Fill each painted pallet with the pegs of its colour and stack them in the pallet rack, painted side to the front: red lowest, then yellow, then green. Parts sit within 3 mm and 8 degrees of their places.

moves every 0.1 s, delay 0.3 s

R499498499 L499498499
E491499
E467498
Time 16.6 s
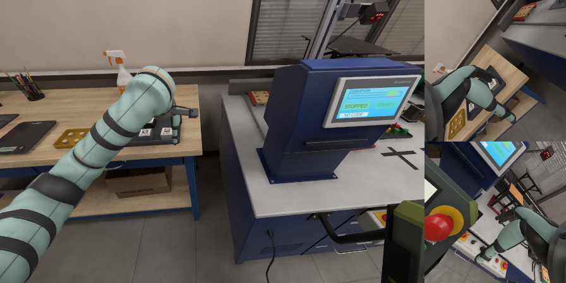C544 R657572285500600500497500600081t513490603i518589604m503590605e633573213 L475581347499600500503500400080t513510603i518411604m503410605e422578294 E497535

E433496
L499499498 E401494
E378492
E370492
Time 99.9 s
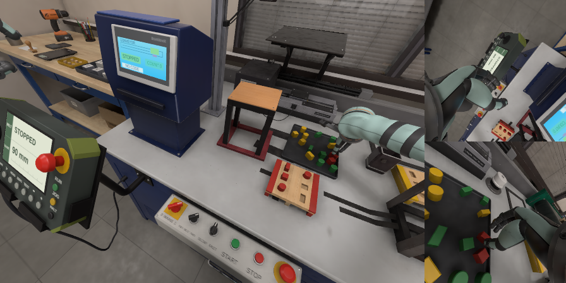C544 R628612357500600500588500548023t513521605i520557605m505557605e623549273 L433519310549561562538421549030t513482604i520439605m506439605e389499235 E488532

R499506500500501500500
R499507499
R499507499
R500505499
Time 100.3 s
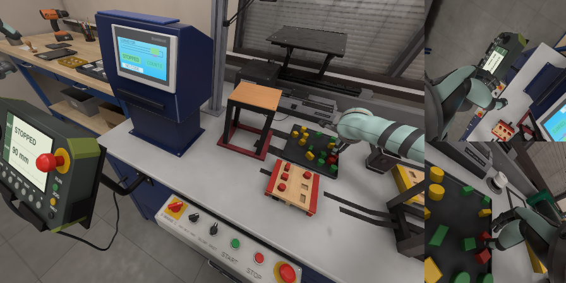C544 R628614357500600500588500548023t513521605i520557605m505557605e623550274 L433519310549561562538421549030t513482604i520439605m506439605e389499235 E488532

R500502499
hold
hold
hold
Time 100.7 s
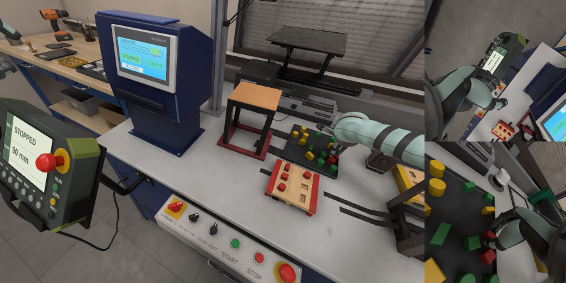C544 R628617357500600500588500548023t513521605i520557605m505557605e623552275 L433519310549562562538421549030t513482604i520439605m506439605e389499235 E488532

Rt500506500i500496500m500495500
hold
Rt500506500i500496500m500495500
Rt500504500i500496500m500495500
Ri500496500
Rt500505498i500499499m500498498
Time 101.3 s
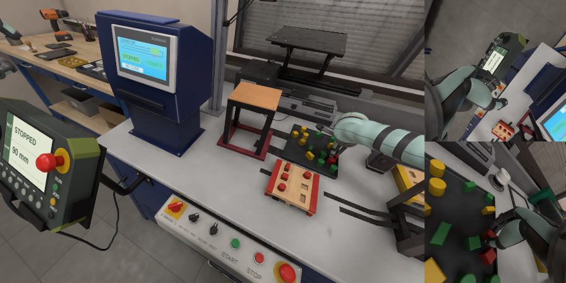C544 R628617357500600500588500548016t513525605i520554605m505554605e623552275 L433519310549561562538421549030t513482604i520439605m506439605e389499235 E488532

Rt501511496i499497499m500497498
Rt501513496m500496498
Rt501512496i499495499m499494498
Ri499494498
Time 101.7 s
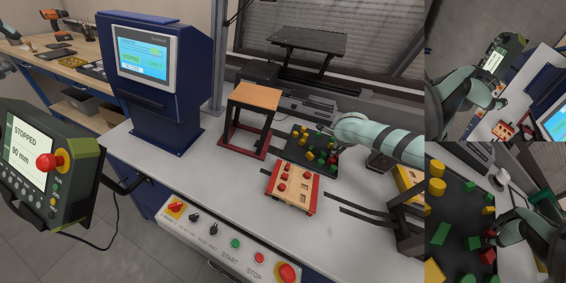C544 R628617357500600500588500548010t513528605i520551605m505550605e623552275 L433519310549561562538421549030t513482604i520439605m506439605e389499235 E488532

R499491499500499500500t501512496i499493498m499492497
R499479499m500493497
R497467496500493500500
R493461493500484500500
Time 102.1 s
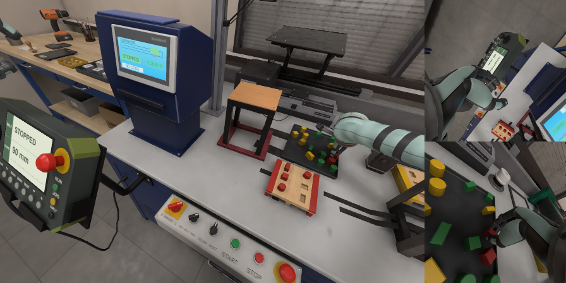C544 R628617357500600500588500548009t513530604i519552605m505551605e623552275 L433519310549562562538421549030t513482604i520439605m506439605e389499235 E488532

R486467486500475500500
R475483475500469500500
R468494469500466500500
R466498467500465501500
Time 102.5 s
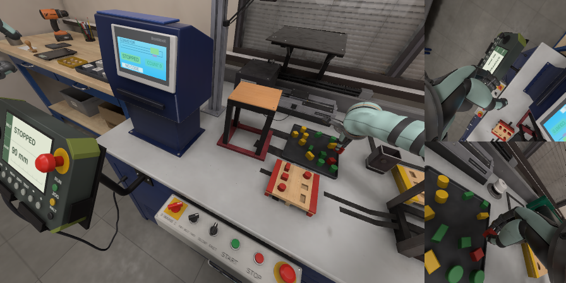C544 R627605356500600500581500558008t513530604i519552605m505550605e625545270 L433519310549562562538421549030t513482604i520439605m506439605e389499235 E488532

R466499467499465501500
R467499468499465501500
R467499468499465501500
R467499468499464501500
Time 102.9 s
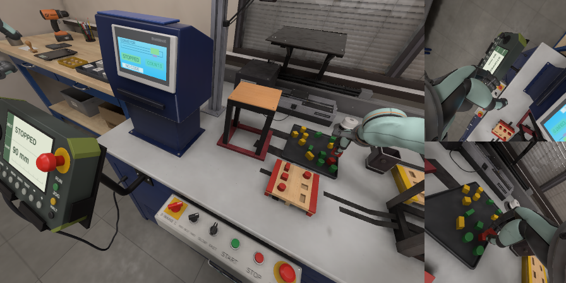C544 R614601345501600501544499590008t513530604i519552605m505550605e628532257 L433519310549562562538421549030t513482604i520439605m506439605e389499235 E488532

R467499468499464501500
R467499469500465501500e499493489
R468499469500465501500
R468499470499465501500t500512496
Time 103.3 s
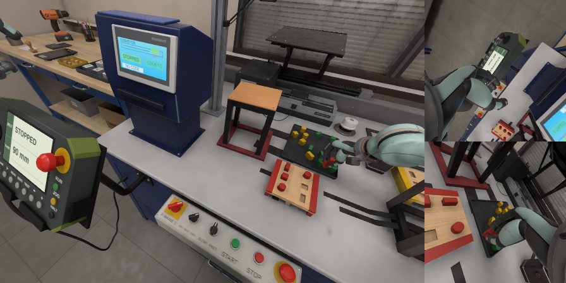C544 R600601331501600500491500600008t513530604i519552605m505550605e627522248 L433519310549562562538421549030t513482604i520439605m506439605e389499235 E488532

R469500471499466501500
R470501472499467501500
R477506478499472501500
R488514489500482501500
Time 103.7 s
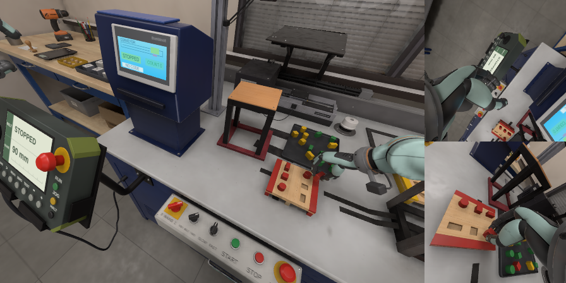C544 R586601318501600501442500582008t513530604i519552605m505550605e627519243 L433518310549561562538421549030t513482604i520439605m506439605e389499235 E488532

R495515496500490501500
R499507498
hold
hold
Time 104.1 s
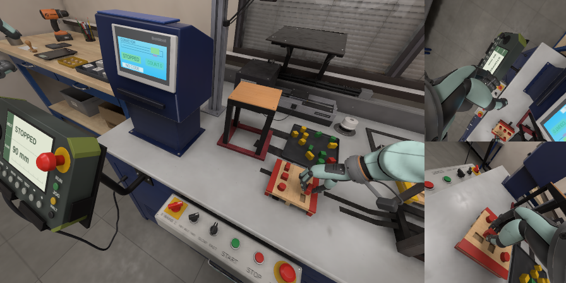C544 R576605310500600501415500553008t513530604i519551605m505550605e628523245 L433518310549561562538421549030t513482604i520439605m506439605e389499235 E488532

hold
hold
R500502497498497501500
R500505495497495502500
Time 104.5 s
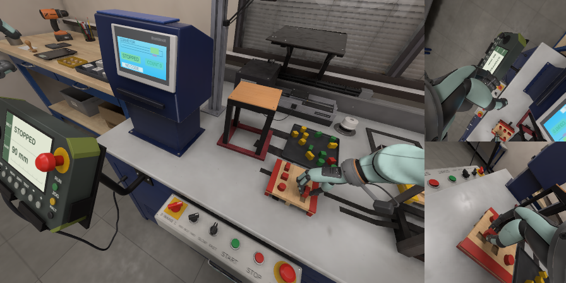C544 R576607309499600500413499550008t513530604i519551605m505550605e628524246 L433518310549561562538421549030t513482604i520439605m506439605e389499235 E488532

R500504496
R500503498
R500503498
R499504498
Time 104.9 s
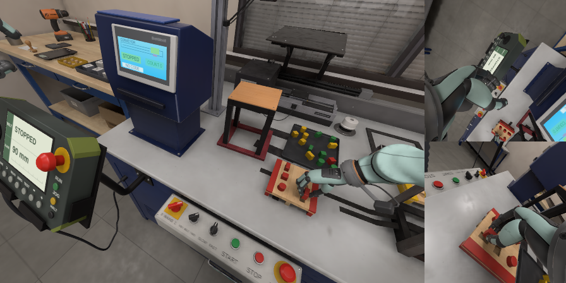C544 R576608308498600498411499546008t513530604i519551605m505550605e629525247 L433518310549561562538421549030t513482604i520439605m506439605e389499235 E488532

R499505499
R500504499
R500502499
hold
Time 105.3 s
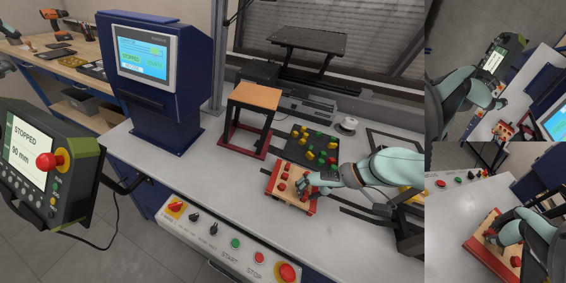C544 R576610308498600498411499546008t513530604i519551605m505550605e629526248 L433518310549561562538421549030t513482604i520439605m506439605e389499235 E488532

hold
hold
Rt500506498i500497499m500497499
Rt501500500i500501500m500499500
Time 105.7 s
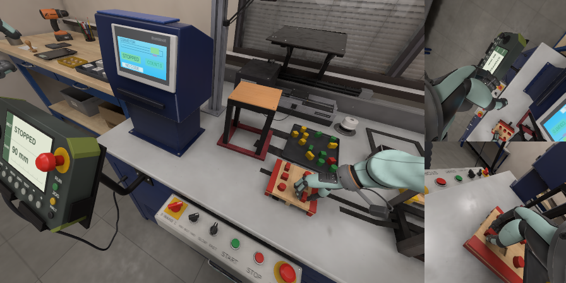C544 R576612308498600498411499546008t512530604i519551605m505550605e629526249 L433518310549561562538421549030t513482604i520439605m506439605e389499235 E488532

Rt500499500m500501500
Rt500499500i500502500m500502500
Rt500498500i500502500m500502500
Rt500498500i500503500m500503500
Rt500491500i500508500m500508500
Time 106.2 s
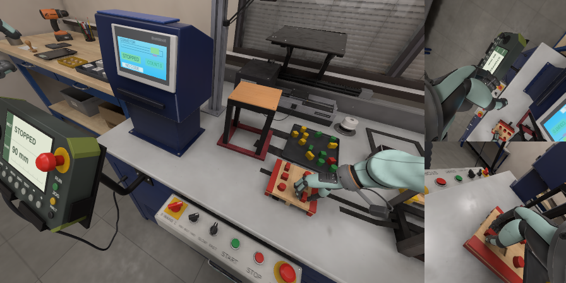C544 R576612308498600498411499546011t513528605i519553605m505551606e629526249 L433518310549561562538421549030t513482604i520439605m506439605e389499235 E488532

Rt500490500m500508500
hold
hold
hold
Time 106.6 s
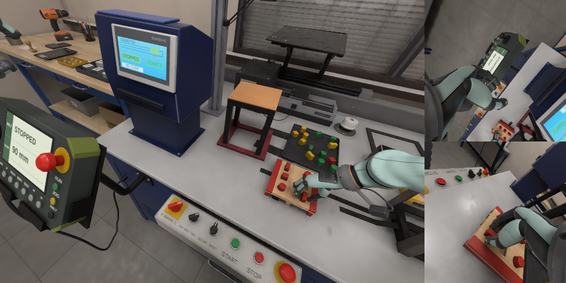C544 R576612308498600498411499546019t513525605i519557605m505556606e629526249 L433518310549561562538421549030t513482604i520439605m506439605e389499235 E488532

hold
R500492499500501500500i501500500
R500481499500503500500
R503475501500511500500
